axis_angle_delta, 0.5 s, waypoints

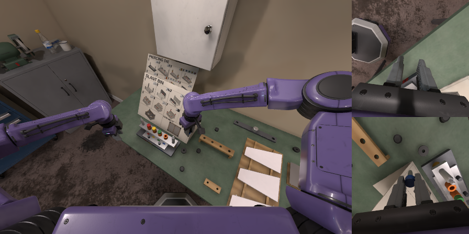R 451 -68 139, 0 -1 -100, -55 84 0, 21. L 445 312 102, 1 0 -100, 99 13 1, 29. Base. Head 0 52. Camera 126 0 676, 62 0 -79, 0 -100 0

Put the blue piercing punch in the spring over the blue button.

right position: 0.2 11.2 1.2; rotation: 0.02 -0.01 -1.00 14.4; gripper: 0.0
left position: 0.0 0.0 0.0
